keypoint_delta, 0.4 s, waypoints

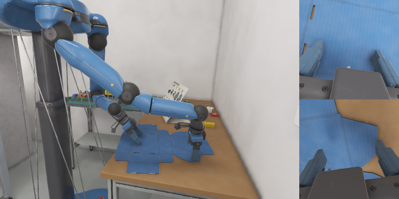R 228 461 814, 1 95 31, -2 31 -95, 94. L -45 486 976, 65 76 -2, -3 0 -100, 94. Base. Camera 507, 1 25 97, 100 -3 0

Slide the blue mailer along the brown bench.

R501507506500514485499497480 L500506502497502496498502505 B500500500
